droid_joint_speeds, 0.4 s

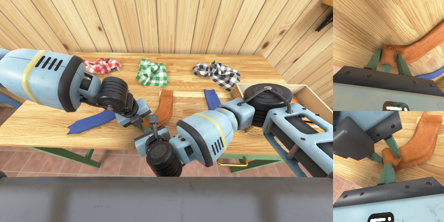R joints 107 8 -107 126 -163 90 98, 404 79 823, 70 36 -62, 45 -89 0, 0. L joints 139 33 -122 122 -96 50 115, 439 95 821, 12 -23 -97, 44 -86 26, 45. Torso joints 352. Base. Head 0 55. Camera 205 0 1242, 57 0 -82, 0 -100 0

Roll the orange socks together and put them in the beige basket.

[0.00, 0.00, 0.00, 0.00, 0.00, 0.00, 0.00, 1.00, 0.00, -0.04, 0.01, -0.03, 0.06, 0.04, -0.02, 0.67, 0.000, 0.000, 0.000, 0.000, 0.00, 0.00]
